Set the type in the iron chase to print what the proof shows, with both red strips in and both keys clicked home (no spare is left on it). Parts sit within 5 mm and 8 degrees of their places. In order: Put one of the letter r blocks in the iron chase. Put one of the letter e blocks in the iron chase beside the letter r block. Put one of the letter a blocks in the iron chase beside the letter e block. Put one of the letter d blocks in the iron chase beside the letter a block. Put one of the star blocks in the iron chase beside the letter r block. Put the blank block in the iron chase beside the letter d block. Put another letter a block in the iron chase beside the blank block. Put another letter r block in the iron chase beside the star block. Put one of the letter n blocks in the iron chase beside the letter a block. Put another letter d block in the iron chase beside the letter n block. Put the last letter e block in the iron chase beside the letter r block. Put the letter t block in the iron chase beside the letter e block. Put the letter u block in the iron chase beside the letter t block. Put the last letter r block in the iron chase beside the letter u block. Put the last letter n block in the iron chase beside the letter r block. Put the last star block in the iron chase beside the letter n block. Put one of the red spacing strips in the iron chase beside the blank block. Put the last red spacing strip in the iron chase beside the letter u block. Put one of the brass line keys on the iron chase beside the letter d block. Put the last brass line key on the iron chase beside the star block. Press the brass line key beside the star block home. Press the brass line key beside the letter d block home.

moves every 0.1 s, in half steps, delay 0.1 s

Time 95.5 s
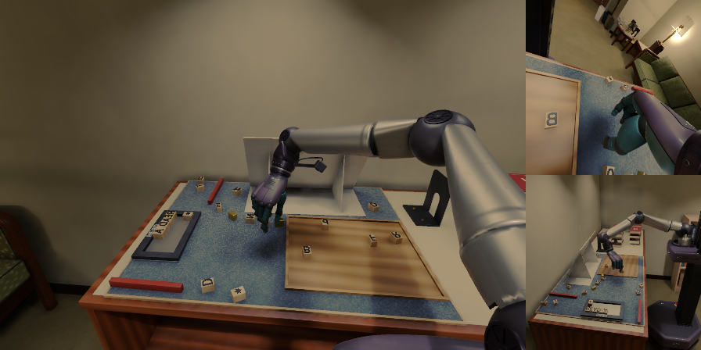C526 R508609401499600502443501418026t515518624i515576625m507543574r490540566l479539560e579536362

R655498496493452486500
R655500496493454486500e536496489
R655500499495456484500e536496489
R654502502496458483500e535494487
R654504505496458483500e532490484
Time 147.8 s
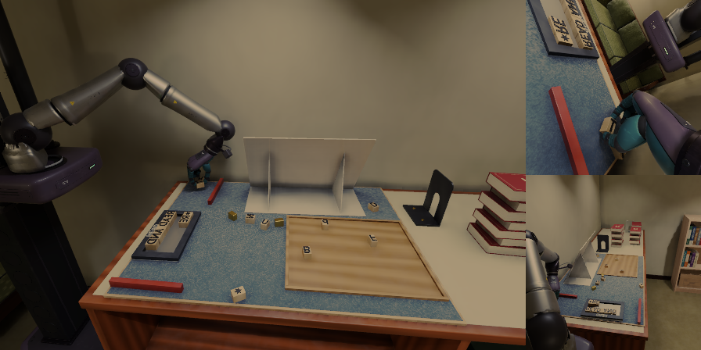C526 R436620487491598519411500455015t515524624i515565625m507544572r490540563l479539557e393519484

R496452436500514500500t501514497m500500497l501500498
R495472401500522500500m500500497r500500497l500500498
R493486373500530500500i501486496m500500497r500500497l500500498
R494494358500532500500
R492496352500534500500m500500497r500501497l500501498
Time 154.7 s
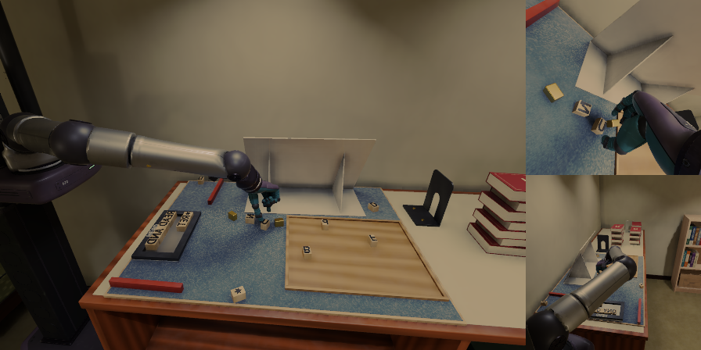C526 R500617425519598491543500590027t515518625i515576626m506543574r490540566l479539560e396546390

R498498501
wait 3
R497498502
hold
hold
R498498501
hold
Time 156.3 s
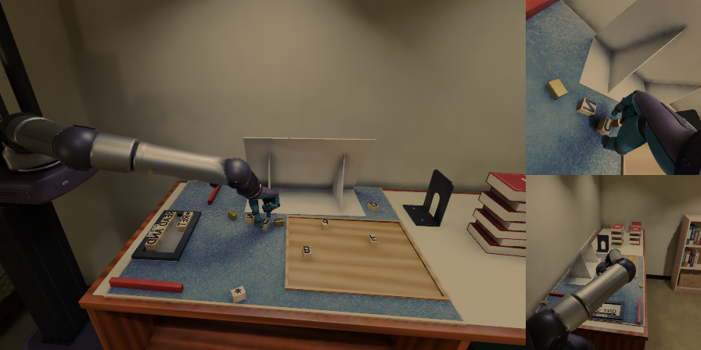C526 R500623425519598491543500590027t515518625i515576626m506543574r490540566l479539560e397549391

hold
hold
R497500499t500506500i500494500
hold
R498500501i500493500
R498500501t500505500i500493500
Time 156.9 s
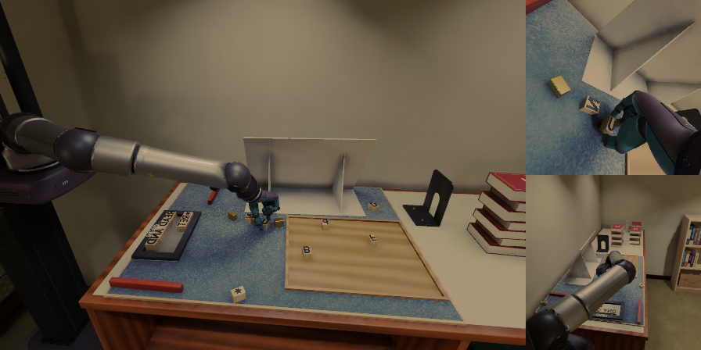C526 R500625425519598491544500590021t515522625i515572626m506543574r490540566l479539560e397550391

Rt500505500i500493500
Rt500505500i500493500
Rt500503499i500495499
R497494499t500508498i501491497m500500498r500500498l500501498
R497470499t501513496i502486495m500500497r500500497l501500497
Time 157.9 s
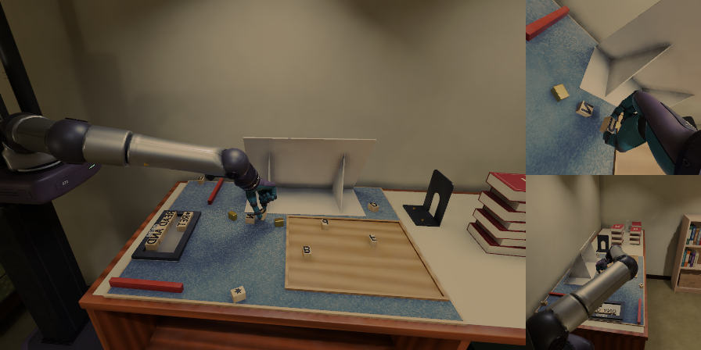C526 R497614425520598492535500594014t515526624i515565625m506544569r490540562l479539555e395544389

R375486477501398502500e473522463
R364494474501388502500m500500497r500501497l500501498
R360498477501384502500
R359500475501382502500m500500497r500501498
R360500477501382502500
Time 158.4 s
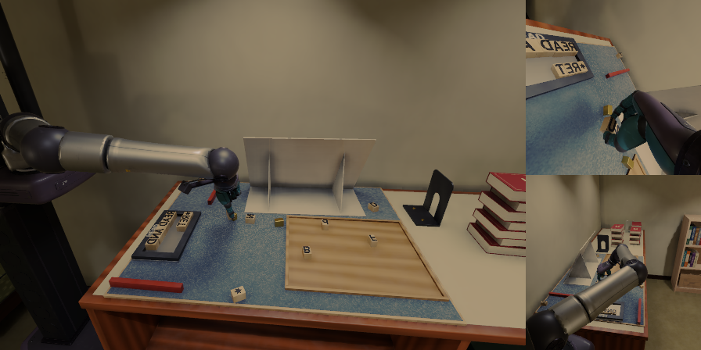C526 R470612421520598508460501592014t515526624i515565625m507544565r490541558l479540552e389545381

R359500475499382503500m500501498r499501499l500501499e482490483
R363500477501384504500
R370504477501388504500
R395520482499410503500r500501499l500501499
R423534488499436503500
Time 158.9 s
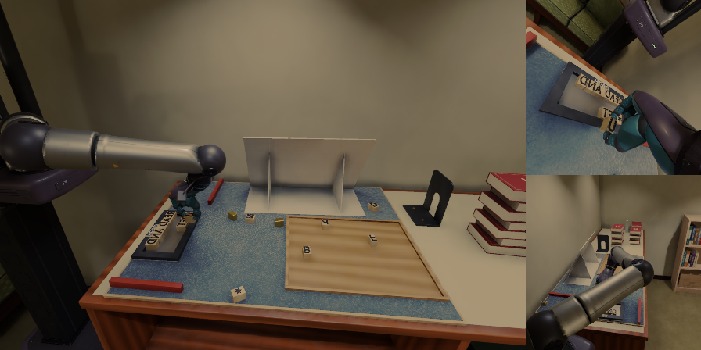C526 R441612416507598520405501530014t515526624i515565625m507545563r490541557l478541551e384542377

R456530495499464503500
R479518497
hold
hold
R498498501
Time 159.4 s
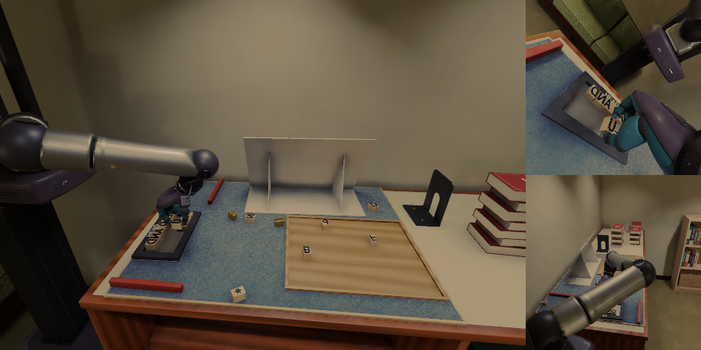C526 R433617415502598521400500509014t515526624i515565625m507545563r490542556l478542551e382542375

hold
R498504501
R497514499504502499500
R497524499507504500500
R498530497509504499500
R500526500506504498500e496526493
R501518504504502499500
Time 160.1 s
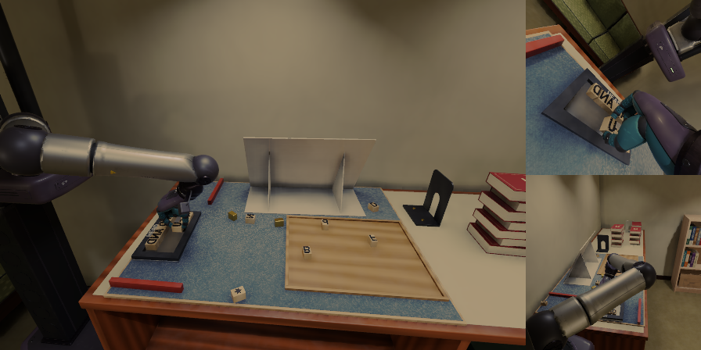C526 R433620415502597524401499510014t515526624i515565625m507545563r490542556l478542551e382544375

R503508508
R504502509
hold
hold
hold
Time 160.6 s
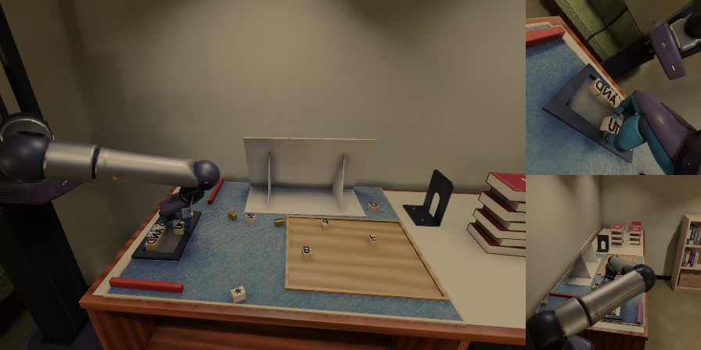C526 R434623416502597526401499511014t515526624i515565625m507545563r490542556l478542551e382547375

Rt501511498i501490498r500501500
R498496501t500504499i500496499
Rt500499500i500501500r500499500
R498494501t500496500i500503500r500499500
R498482501t500495500i500505500
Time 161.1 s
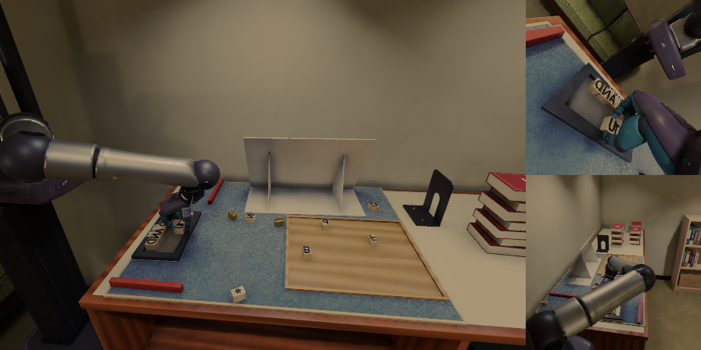C526 R434622416502597526401499511016t515525624i515567626m507545563r490542556l478542551e382547375

R499464503t500493500i500508500m500499505r500499504l500498504
R498450516502500499500t500496500i500506500m500500506l500499503
R497448533504500499500t500499500i500503500m500501507r500499507l501498506
R497462572509498499500m500500506l501499503e512494511
R496476608513498498500m500499505r500500504l500500502e521508517
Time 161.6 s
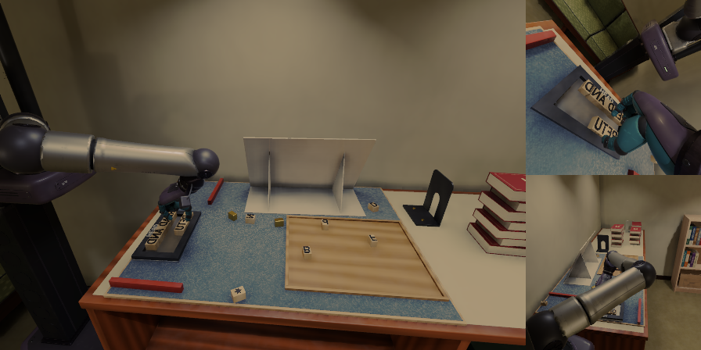C526 R434614419503596527401499511026t514519624i515575626m507545570r490540562l478540555e382543375

R495490635515498497500r500500502l500500502e531518525
R495496646518498498500r500500502
R496500651519496497500m500500501
R497500653521496499500l500500502
R496500651521498499500e548532552
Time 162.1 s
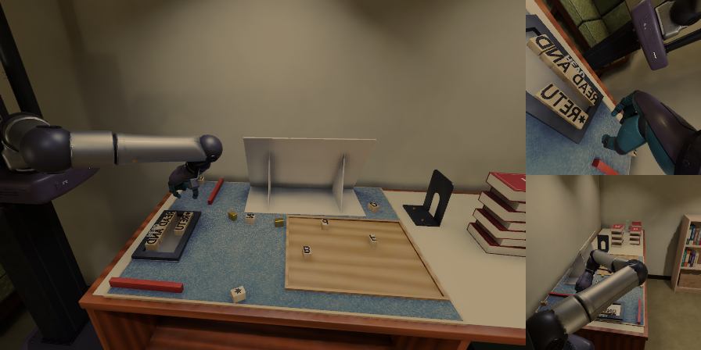C526 R434613449503592539400500509024t515519624i515575626m507543574r490540566l478539558e389546381

R496500651521498499500e545534554
R494500652519498497500l501500500e547534560
R496500651519496497500e549534568
R496500648519498497500
R495506639518498498500
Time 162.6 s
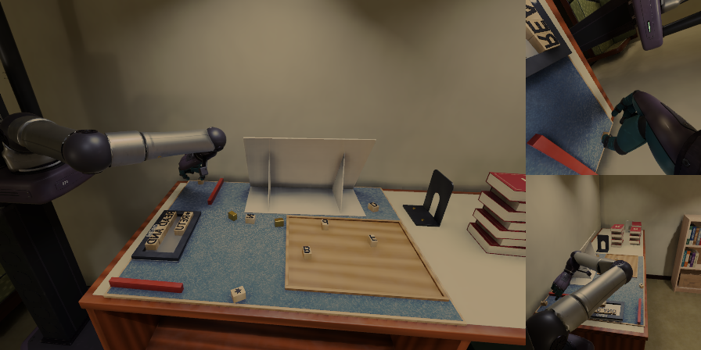C526 R434612483503586551400500506024t515519624i515575626m507543574r490540566l479539559e399552394

R494520611514498500500
R497532579512498500500
R497528540
R498514516
hold
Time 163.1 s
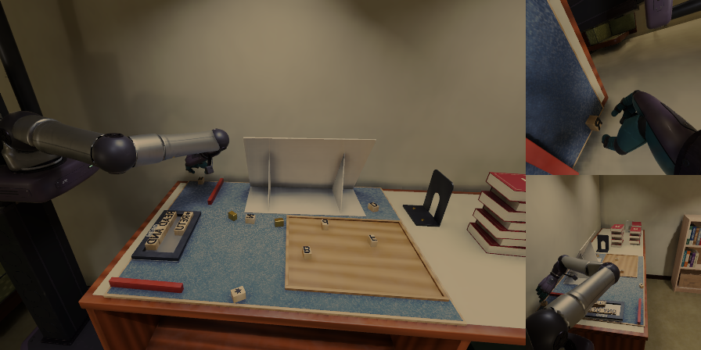C526 R433617503503581558400499505024t515519624i515575626m507543574r490540566l479539559e406558406

R497500499
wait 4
R498498497
hold
hold
hold
R501514497i500498500
R499532496500498500500t501507499i501492498m500500499
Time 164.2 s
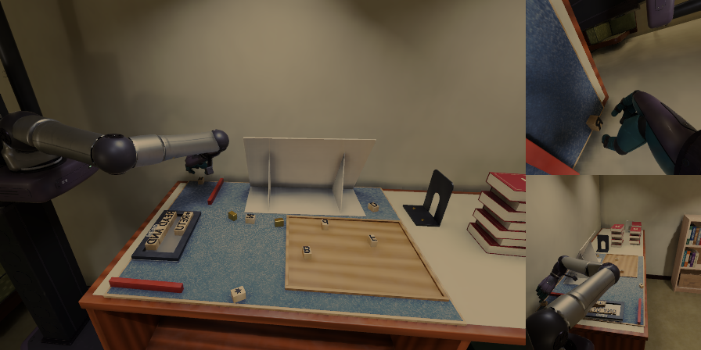C526 R433617503503581559400500505024t515519624i515575626m507543574r490540566l479539559e406559407

R499542496t500503500i500497500m499500500
R501540497t501508499i501491499m500500499r500500499e499530506
R501528497t500498500i500502500m500500501r500500501e501522504
Rt500498500i500501500
Rr500500501
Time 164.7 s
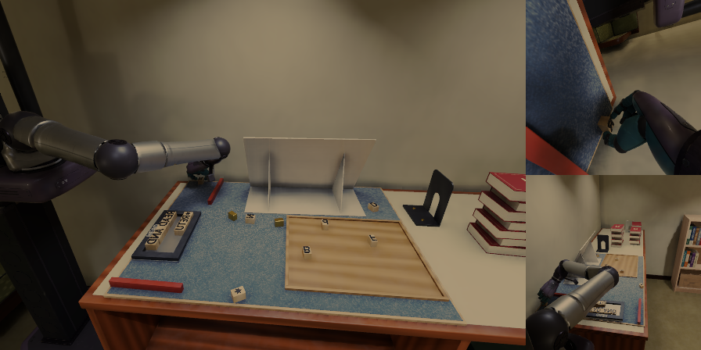C526 R434625502502581559400500504015t515526624i516567625m506543573r490540565l479539559e406563408

R497498499
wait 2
Rt500504500i500496500
R499500498
Ri500496500
Rt500503500i500495500
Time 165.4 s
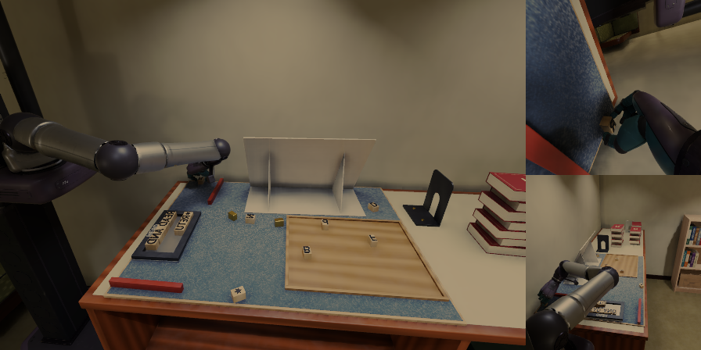C526 R434625502502581559400500504016t515525624i515568625m506543574r490540566l479539559e406563408

Rt500503500
Ri500495500
Rt500503500i500495500
R497494499t500503500i500495500
R497470499t500499500i500498499
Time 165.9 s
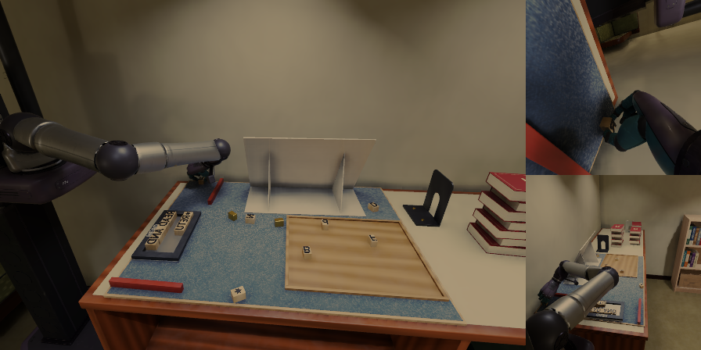C526 R434626502502581559400500504010t515528624i515562626m506543574r490540566l479539559e406563408

R498442497t500505499i501494498m500500499r500500499
R498430489500506500500t501510497i502490496m500500497r500500497l500500497
R496436476500516500500t501514496i502489496
R493454442500540500500m500500497r500500497e454474408
R490470408500564500500m500500497r500500497l501500498e417478363
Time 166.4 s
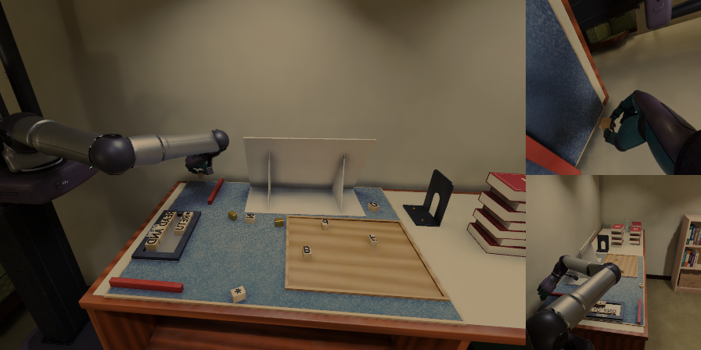C526 R434616501504581558400500508008t515529624i516560625m507543572r490540564l479539557e405558404

R488484379502586499500t501512497i501489497m500500497r500500497l501501498e384482337
R487490367502596499500m500500497r500500497l501501498
R488496365502600499500m500500497r500500497l500500498
R488504369500598500500
R492526388501584502500i502488496m500500497r500501497l500500498
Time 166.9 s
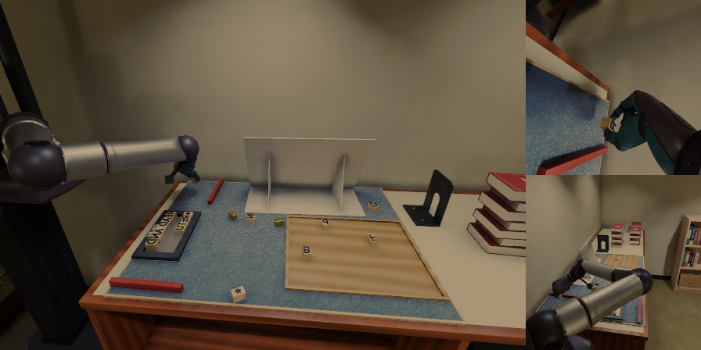C526 R433612476537581545422501563007t515530624i515561625m507544568r491540560l479540554e381551373

R493552416503564501500
R496570450502538499500m500500497l500501498
R497570478500518500500
R497548495m500501498r499501499l500501499
hold
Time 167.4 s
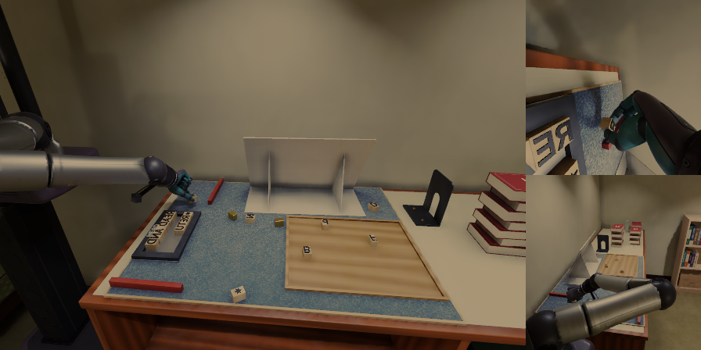C526 R433622459553581526457499590007t515530624i516560625m507544564r491541557l479541551e363549362

hold
Rr500502499
hold
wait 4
R501498502
hold
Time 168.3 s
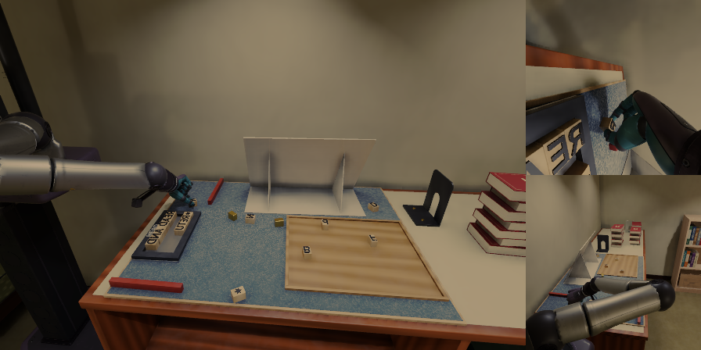C526 R433625459553581525457500590008t515530624i516560625m507545563r490543556l478541551e364550362

hold
R498500501
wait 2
R497498499t501506498i501494498
R497496499t499500500i500499500
Rt500498500i500502500
R498492501t500496500i500504500
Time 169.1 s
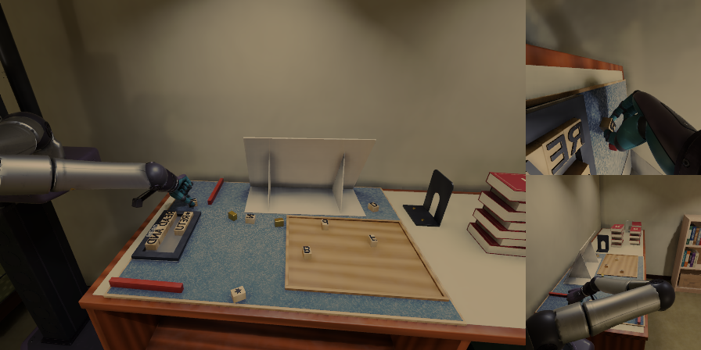C526 R433625459553581525457500590009t515529624i515561625m507545563r490543556l478541551e364550362

R498472501t501490500i500513500m500500502r500499502l500499501
R498448501500498500500t500488500i499514500m500497504r500496503l501497503
R500436500498486504500t500493500i500510500m500498507r500499505l500498505
R502438499492468510500m500499507r500499503
R506456498486442519500m499501506r500501505l500500503
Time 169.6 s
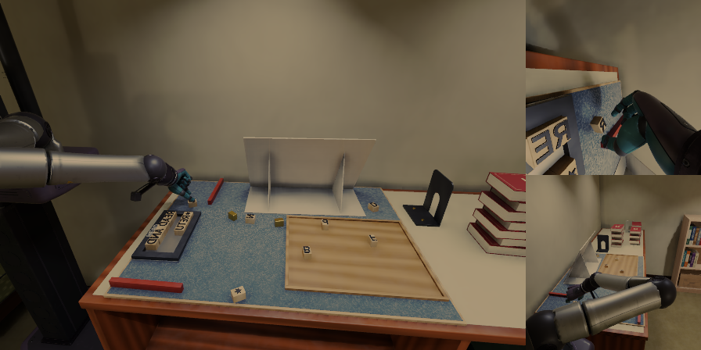C526 R433618459552581526455500589026t515517624i515575625m507542567r490540559l479539554e363546362

R509472499478418524500m499501504r500499505e604498564
R510486501470402527500m500501503r500499505l501500502e630494592
R509490503464394526500r500500502e644486621
R506494506458390520500m500500501r500500501l500500502e636474638
R504496507457390514500l500500502e620470646
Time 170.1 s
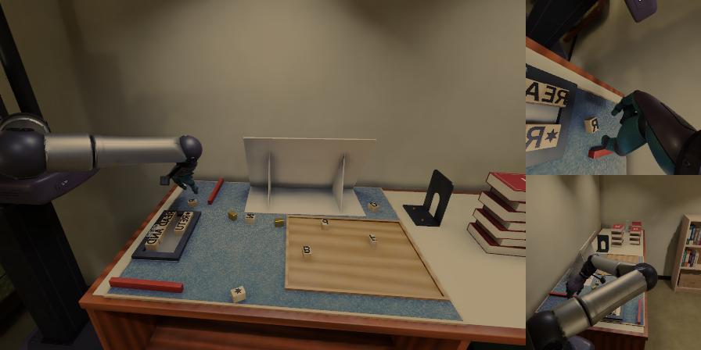C526 R434613459520592532413501550027t515518624i515576625m506544574r490540566l479539558e383544376

R502498506454390506500e597466645
R502500506455396501500
R502514506462412496500
R499528503472434494500
R500526500482460495500
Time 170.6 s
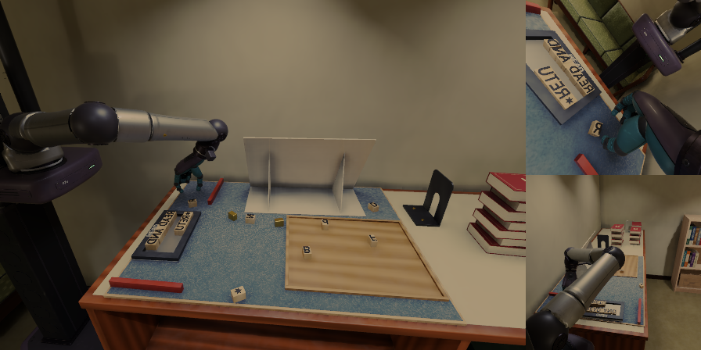C526 R434613459498600508403501474027t515518624i516576625m506543574r490540566l479539559e403538404

hold
R497504499
hold
hold
hold
